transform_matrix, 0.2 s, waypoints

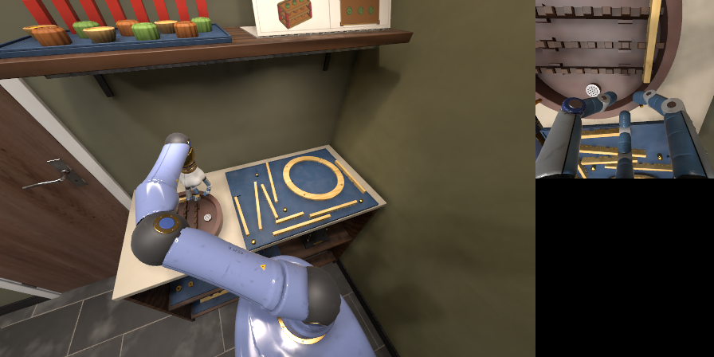R 547 238 943, 0 1 -100, 83 -56 -1, 27, tips 0 -22 146, 19 11 147, -18 11 147. Base. Camera 15 125 1531, 65 -23 -73, -33 -94 0
matrix: 0.564 0.826 0.001 0.547 0.826 -0.564 0.012 0.238 0.011 -0.006 -1.000 0.943; gripper: 0.027; thumb: 0.000 -0.022 0.146; index: 0.019 0.011 0.147; middle: -0.018 0.011 0.147
base: 0.000 0.000 0.000

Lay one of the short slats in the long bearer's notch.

matrix: 0.786 0.618 -0.004 0.508 0.618 -0.786 0.005 0.188 0.000 -0.006 -1.000 0.943; thumb: 0.000 -0.021 0.146
base: 0.000 0.001 0.000
